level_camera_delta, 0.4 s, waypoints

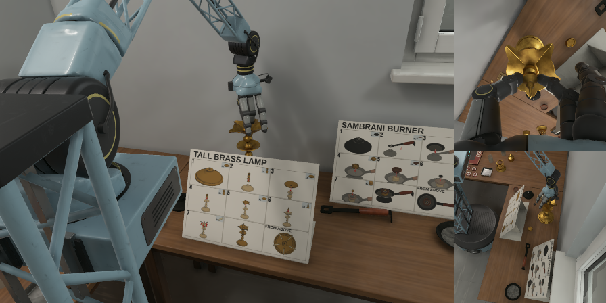R 37 522 1133, -1 100 -1, 29 0 -96, 25, tips 0 -25 175, 30 95 176, 0 23 178, -30 94 176. Camera 805, -4 50 86, 100 7 0

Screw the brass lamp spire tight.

R500499500500499500505t500497500i500501500m500502500r500500500
